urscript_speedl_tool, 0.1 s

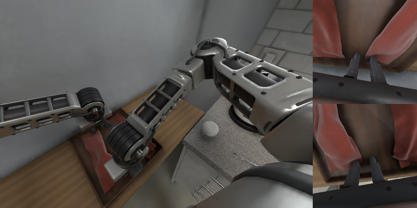R -92 429 121, -15 99 2, 70 9 71, 23. L -256 427 283, -31 94 17, -70 -10 -71, 23. Base. Head -22 45. Camera 449, 0 71 71, 100 0 0

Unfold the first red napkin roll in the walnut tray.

speedl(in_tool([0.000, 0.000, 0.006, 0.00, 0.00, 0.00]), a=5) # right
rq_move(201) # right
speedl(in_tool([-0.001, -0.001, 0.007, 0.00, 0.00, 0.00]), a=5) # left
rq_move(201) # left
set_base([0.000, 0.000, 0.00])
set_head([0.00, 0.00])
